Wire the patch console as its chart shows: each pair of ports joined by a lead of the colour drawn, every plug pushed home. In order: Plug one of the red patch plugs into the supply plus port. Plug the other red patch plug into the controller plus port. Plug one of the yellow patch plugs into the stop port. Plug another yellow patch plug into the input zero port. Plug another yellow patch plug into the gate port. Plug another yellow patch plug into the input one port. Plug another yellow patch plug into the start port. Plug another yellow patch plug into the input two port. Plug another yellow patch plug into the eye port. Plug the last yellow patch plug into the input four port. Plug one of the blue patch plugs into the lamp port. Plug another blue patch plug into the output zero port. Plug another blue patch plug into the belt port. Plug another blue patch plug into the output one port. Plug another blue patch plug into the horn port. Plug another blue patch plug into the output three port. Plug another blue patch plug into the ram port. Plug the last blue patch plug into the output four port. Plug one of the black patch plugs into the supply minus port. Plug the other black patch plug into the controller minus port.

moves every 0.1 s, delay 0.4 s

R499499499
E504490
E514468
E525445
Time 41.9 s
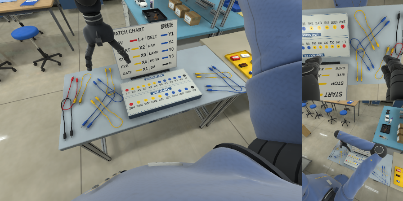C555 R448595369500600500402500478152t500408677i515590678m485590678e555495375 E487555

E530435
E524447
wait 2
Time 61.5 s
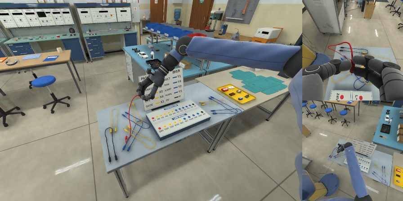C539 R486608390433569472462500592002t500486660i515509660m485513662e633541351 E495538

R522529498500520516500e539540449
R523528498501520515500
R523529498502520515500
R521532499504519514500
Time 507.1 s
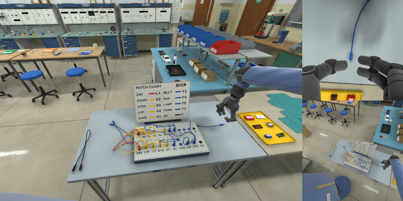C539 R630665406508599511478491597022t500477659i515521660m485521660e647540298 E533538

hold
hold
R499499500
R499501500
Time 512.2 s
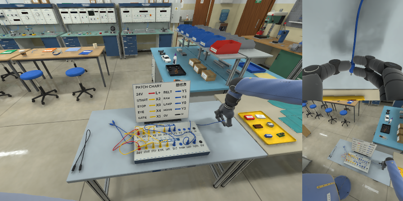C539 R631675406514598514479489597004t500485659i515510659m485512661e646546299 E533538

R464449490496499514500e503484493
R464448489495500514500
R463448490496499514500
R461450491496499514500
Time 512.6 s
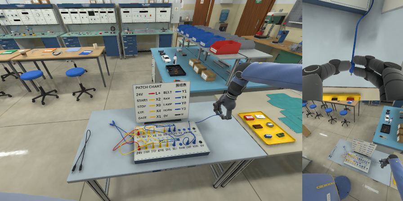C539 R618654403498599511480489597003t500485659i515510660m485512661e649536295 E533538

R461452491495500514500
R460454491496499514500e499493499
R457463490496499515500e501500499
R453474489496499515500e502510501
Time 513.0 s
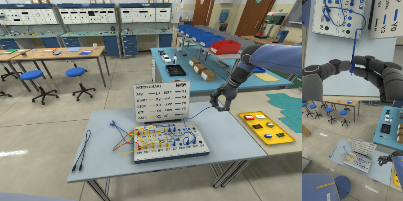C539 R604634399481598506480490598003t500485659i515510660m485512661e651528291 E533538

R446489489496500514500
R441500490496500514500
R438506491496499515500
R436508491497499515500e499542510
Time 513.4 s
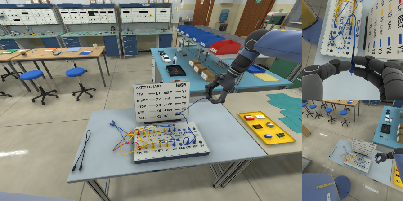C539 R586615395462593501482491598003t500486659i515510660m485513661e652525289 E533538

R435508490497500515500e498544509
R437507490497500515500e498546509
R438507490497500515500e496547509
R440507490497500514500
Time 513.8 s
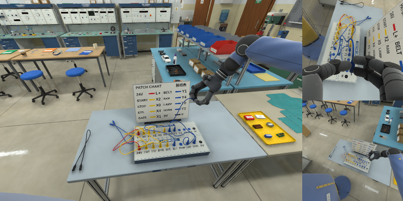C539 R558614390442582496482493598003t500485659i515510660m485513661e653536292 E533538

R448509491497500514500
R460510493498500515500
R484517496498501515500
R509521499497501515500
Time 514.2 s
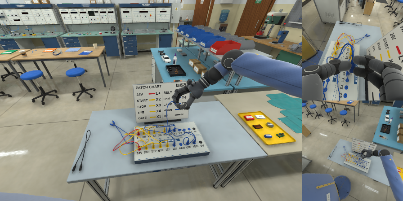C539 R531617386427568492483494598003t500485659i515510660m485513661e651553296 E533538

R533525502497500515500
R549528504498500514500e514526477
R555529505497501514500e512522480
R554529506497500514500e506516487
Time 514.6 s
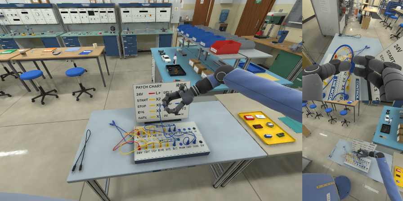C539 R520622383415552490485495599003t500485659i515510660m485513661e650573296 E533538

R547533506498500512500e500515495
R538535505498500509500e494513501
R525538502498500506500e491512506
R514539501499500504500e489511509
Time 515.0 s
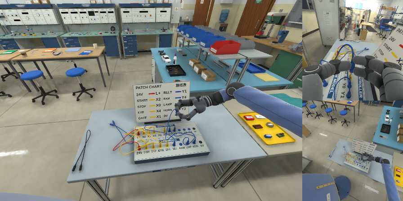C538 R540634385406532488486496599003t500485659i515510660m485513661e655586287 E533538

R504536500e488510509
R500530499t500514492i500490494m500487493
R498520498t500514491i500489494m500486492
R498511499t500511493i500492495m500488494
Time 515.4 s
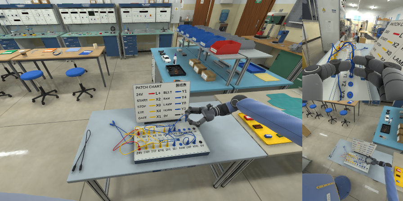C539 R555648387403520488487496599003t500485659i515510660m485513661e654592285 E533538

R498505499m500489494
hold
hold
hold
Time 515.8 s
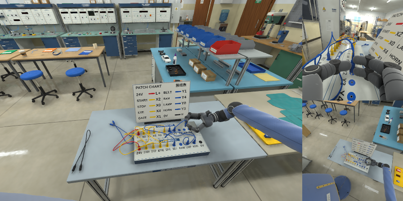C539 R557662387402518488487496599003t500486659i515510660m485513661e651596288 E533538

R499500501500500500500
R499502502500500502500
R498503503
R498504502500501502500
R498504501
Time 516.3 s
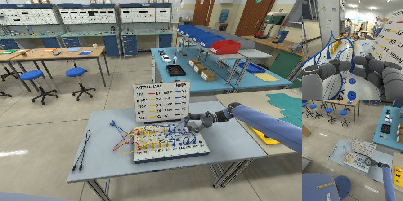C539 R557663387403519488487497599003t500485659i515510660m485513661e650596288 E533538

R499505501499500501500
R499504501
R498505500
R498504499
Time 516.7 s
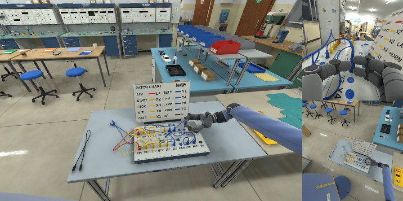C539 R557665388402516488487496599003t500486659i515510660m485513661e649598289 E533538

R498503499
R499503500
R499502500
R499502500
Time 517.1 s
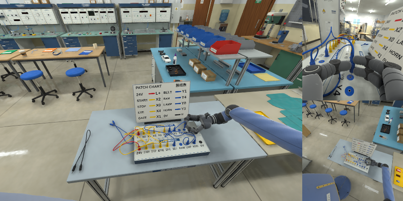C539 R557667389402515488487497599003t500486659i515510660m485513661e647599290 E533538

R499503500t500512493i500491495m500488494
R499499500t500514492i500490494m500487493
Rt500515491i500489494m500486492
hold
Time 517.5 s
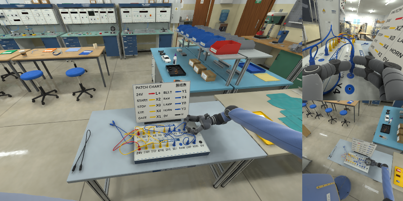C539 R557668389402515488487497599003t500485659i515510660m485512661e646600291 E533538

hold
hold
hold
R498497499
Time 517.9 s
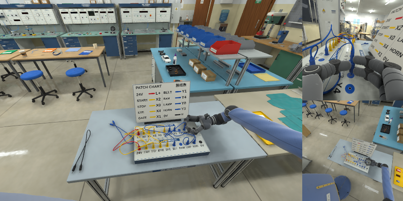C539 R557669389402515488487497599003t500485659i515510660m485512661e646600291 E533538

hold
R498497499501500500500t500514491
R499498498502500500500t500511493i500492495m500489494
R499498498
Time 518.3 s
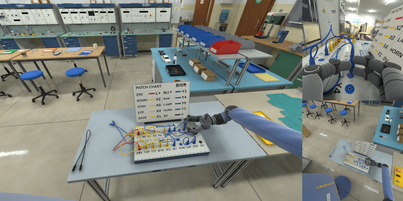C539 R557668389402515488487497599003t500485659i515509660m485512661e646600291 E533538

hold
hold
hold
R498499500
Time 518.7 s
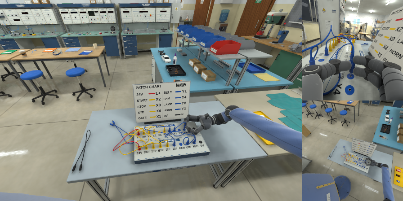C539 R557668388402515488487495599003t500485659i515510660m485512661e647600290 E533538

R497500501499499500500
R497500501
R498501501
R499501500
R499501499
R499502499t500513492i500490494m500487493
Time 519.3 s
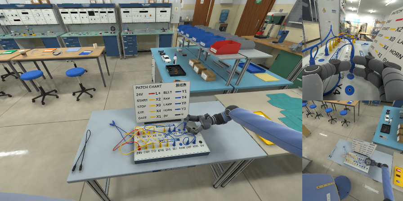C539 R557668389402515487487496599003t500485659i515510660m485512661e646599291 E533538

R499499500t500514491m500486492
Rt500515491i500489493
hold
R498499499
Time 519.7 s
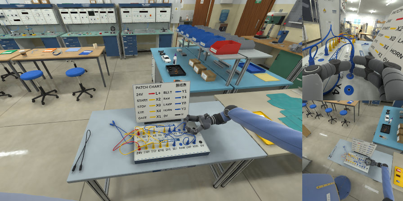C539 R557668389402515487486496599003t500485659i515510660m485512662e646599292 E533538

hold
hold
Rt500513492i500490494m500487493
Rt500511493i500491495m500488494
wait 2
R499500499
hold
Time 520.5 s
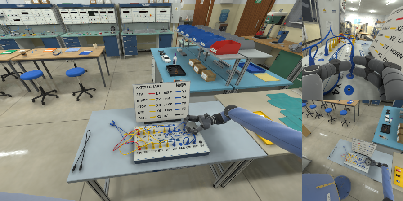C539 R557668389402515487486496599003t500486659i515510661m485512662e646599292 E533538

R498501500t500512493
Rt500514492i500490494m500487493
R499501499t500515491i500489493m500486492
Rt500516490i500488492m500485491
R498500500
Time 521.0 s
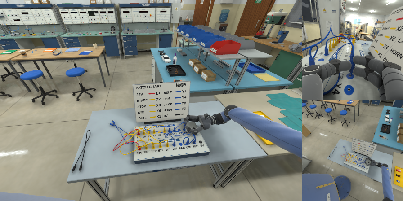C539 R557668389402515487486496599003t500485659i515510661m485512662e646599292 E533538

hold
R498499499
R497498500
R498498501
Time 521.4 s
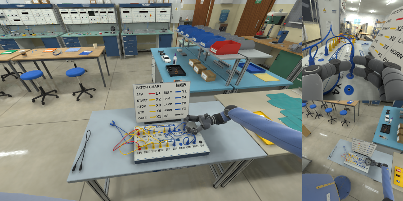C538 R557668389402515487486496599003t500486659i515510661m485512662e646599292 E533538

R499499500t500512492i500491494m500488493
R499500499t500511493i500491495m500488494
R498501499
R498502500
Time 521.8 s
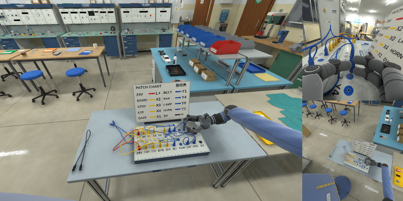C539 R556668389402515487486496599003t500486659i515510661m485512662e646599292 E533538

R499502499t500513492i500490494m500487493
Rt500514491i500489493m500486492
R499500499t500516490i500488492m500485491
R500500499
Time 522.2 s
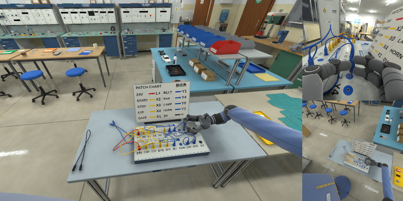C539 R556668389402515487486496599003t500486659i515510661m485512662e646599292 E533538

R500499499
R500498497
hold
R499500499t500512492i500490494m500487493
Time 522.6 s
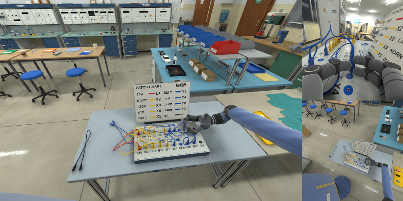C538 R557668389402515487486496599003t500486659i515510661m485512662e646599292 E533538

Rt500512493i500491495m500488494
R498501500
R499502499t500513492i500490494m500487493
R499502499t500515491i500489493m500486492
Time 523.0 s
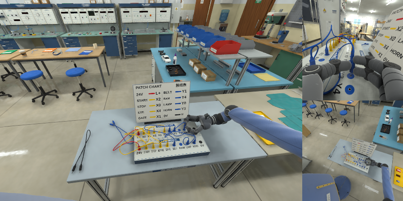C539 R557668389402515487486496599003t500486659i515510661m485512662e646599291 E533538

R498502500t500516490i500488492m500485491
R498501500
R499501499499500500500
R499501499498500500500
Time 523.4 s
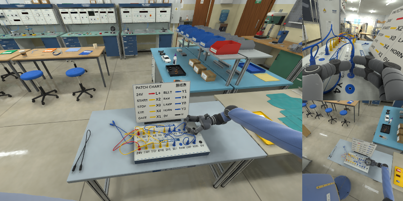C538 R557669389402515487486496599003t500485660i515510661m485512662e646599292 E533538

R498502500498500500500
R498502499
R498502499499500500500
R498503499
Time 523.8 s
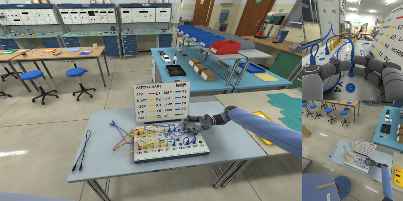C538 R557670389402515487487497599003t500486660i515510661m485512662e646600292 E533538

R498504499
hold
R498504499
R498505499
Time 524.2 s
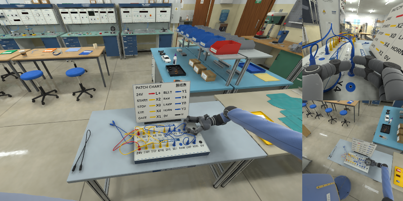C539 R557670389402514487487499599003t500486660i515510661m485512662e645600292 E533538

hold
R498505498
hold
R498504498499500500500
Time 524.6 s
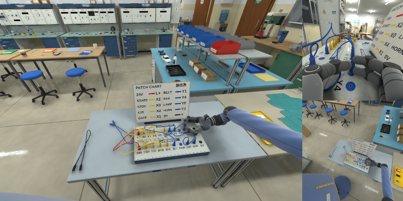C538 R557671389402514487487499599003t500486660i515510661m485512662e645600293 E533538

R498504498
R498504498
R498505498500500500500
hold
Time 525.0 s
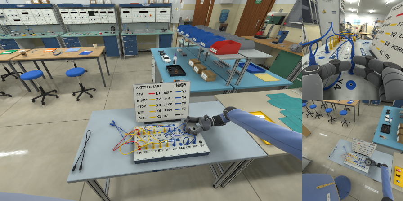C538 R557672389402514487487499599003t500486660i515510661m485512662e644601293 E533538

R499499500
hold
hold
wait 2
Rt500514491i500490493m500487492
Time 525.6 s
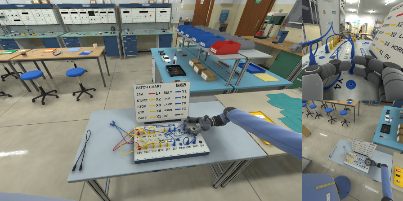C538 R557672389402514487487499599003t500486660i515510661m485512662e644601293 E533538

Rt500505495i500498496m500495495
Rt500496498i500508498m500505497
Rt500492499i500511499m500509498
Rt500491501i500512501m500510500
Rt500494501i500506501m500509501
R498499499t500498500
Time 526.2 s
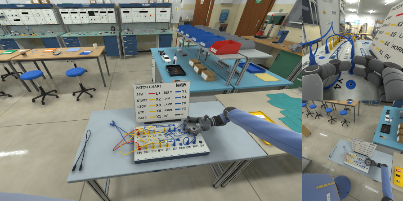C539 R557672389402513487487500599003t500486659i515510661m485512662e644601293 E533538

hold
R500498499
R503497500
R507495501m500498500
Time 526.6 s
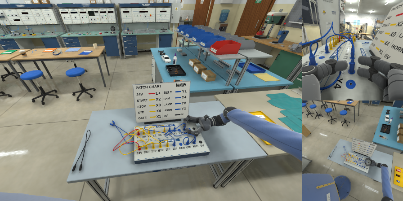C539 R557672389402514487487500599022t500477659i515521660m485522660e644601293 E533538

R510492502m500497500
R515486502500500499500
R519478503500500498500
R522468503501500496500
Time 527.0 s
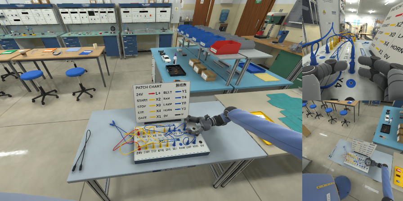C539 R559671389402514487487500599023t500477658i515521660m485524660e644600293 E533538

R523459503501500495500
R524449503501500493500
R523442503501499492500
R522442502501499492500
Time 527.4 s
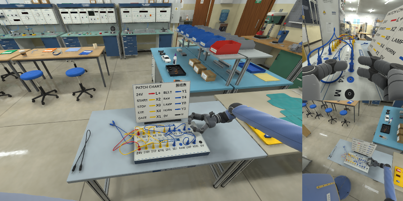C539 R566664390402516487487500599022t500477658i515521660m485521660e647595292 E533538

R518450501501499492500
R514461501501500494500
R509473501500500497500
R504486501500499498500
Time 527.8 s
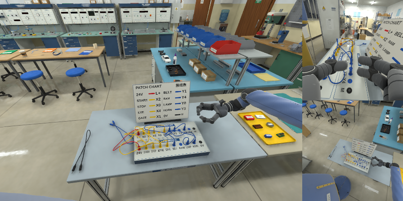C539 R576645391404525488487499599022t500477658i515521660m485521660e654578289 E533538

R500493501500499499500
hold
hold
hold
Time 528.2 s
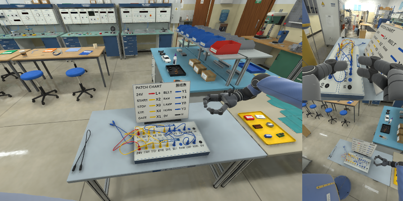C538 R584627392407534488487499599022t500477658i515521660m485521660e658563288 E533538

hold
R498499498
hold
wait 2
B498502501
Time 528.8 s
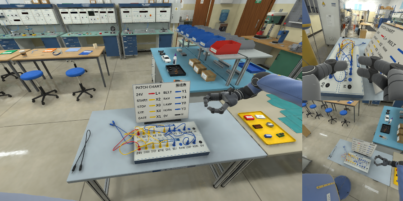C539 R584627392407534488487499599022t500477658i515521660m485521660e657561288 E533538

B493507506
B486515512
B479523517
B472530523
B466535528
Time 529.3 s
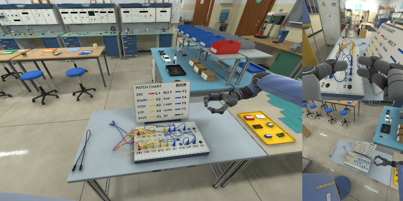C539 R584627392407534488487499599022t500477658i515521660m485521660e657561288 E533538

B461540532
B457544534
B454547536
R498499499 B454547537
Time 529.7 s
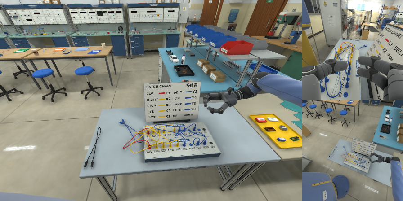C539 R583627392407534488487499599022t500477658i515521660m485521660e656561288 E533538

B454546537
B456545536
B460542533
B464537529
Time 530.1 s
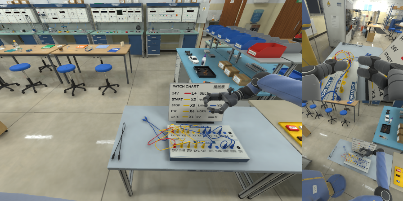C539 R583627392407534488487499599022t500477658i515521660m485521660e657561288 E533538

B469532525
B476526520
B483518514
B490510508
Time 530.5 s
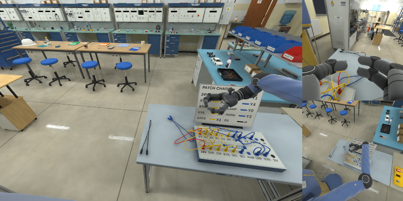C539 R584627392407534488487499599022t500477658i515521660m485521660e654561289 E533538

hold
hold
hold
hold
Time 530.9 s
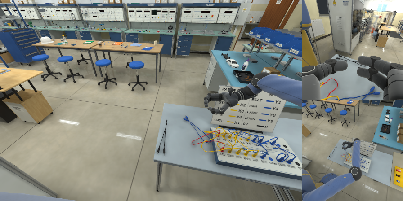C539 R585627392407534488487499599022t500477658i515521660m485521660e657561289 E533538

hold
hold
hold
hold
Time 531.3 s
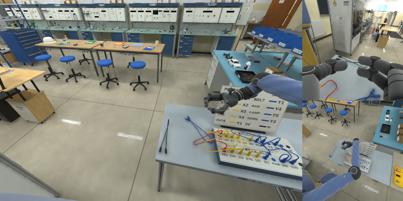C539 R584627392407534488487499599022t500477658i515521660m485521660e657561288 E533538

E494500
R498498499 E472500
E439500
E406500
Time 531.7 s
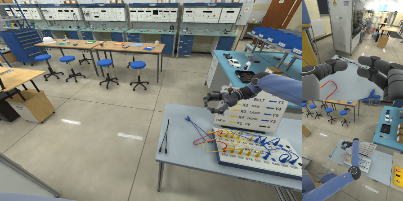C539 R584627392407534488487499599022t500477658i515521660m485521660e658561288 E533538

E384500
E376500
R498499499 E386500
E412500
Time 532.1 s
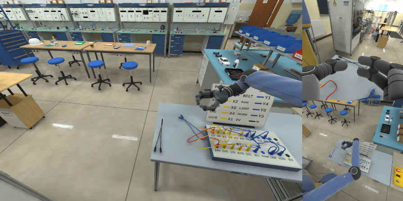C539 R566627400409534478476499597022t500477658i515521660m485521660e650561304 E527538

E448500
hold
hold
hold
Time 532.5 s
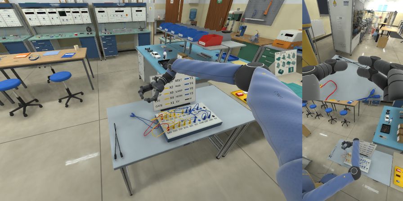C539 R474627411431534436432499573022t500477658i515521660m485521660e594561368 E497538

hold
hold
hold
R498500498503500498500t500495500i500506500m500506500
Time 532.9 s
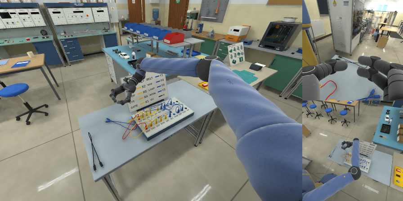C539 R442627403443534425420499560022t500477658i515521660m485521660e567561382 E487538

R496502498507500495500t500487501i500514501m500514501
R493503497513500491500t500484508i500521514m500521514
R490506496519500488500t500478518i500524518m500524518
R488508496524501485500t500483516
R487510496527501483500
